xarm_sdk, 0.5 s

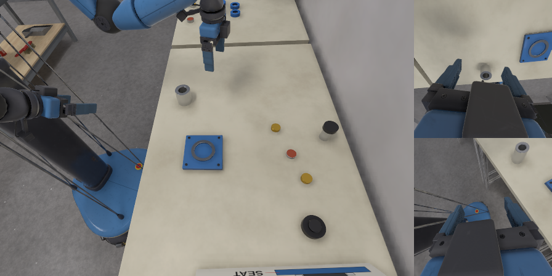R 236 24 183, 4 70 -71, 100 -5 0, 94. L 569 314 201, 0 0 -100, 0 -100 0, 94. Base. Camera 781 -250 634, -25 50 -83, 94 34 -7
right.set_servo_cartesian([236.1, 23.9, 182.5, 179.7, -44.9, 87.3])
right.set_gripper_position(850)
left.set_servo_cartesian([569.3, 314.0, 201.4, 180.0, 0.0, 0.0])
left.set_gripper_position(850)
base.move(0.0, 0.0, 0.0)

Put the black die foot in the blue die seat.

right.set_servo_cartesian([236.5, 23.8, 182.5, 179.7, -44.9, 87.2])
left.set_servo_cartesian([569.6, 313.9, 201.2, 180.0, 0.0, 0.0])
base.move(34.1, -7.6, -2.5)
